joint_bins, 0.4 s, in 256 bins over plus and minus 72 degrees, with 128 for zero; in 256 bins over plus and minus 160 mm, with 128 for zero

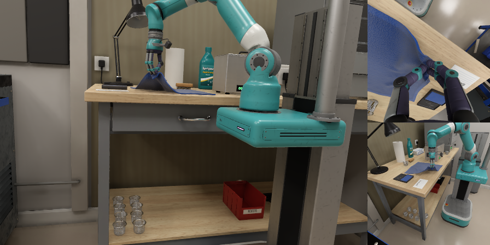R joints 43 30 80 -24 83 -102, 378 -296 987, 1 0 -100, 82 57 1, 0, tips 0 -11 123, 10 3 123, -10 2 124. Torso joints 518. Camera 546 859 976, -25 -95 -16, -97 25 5

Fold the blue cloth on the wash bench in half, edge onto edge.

138 115 134 125 137 153 0 128 128 128 128 128 128 128 128 128 128
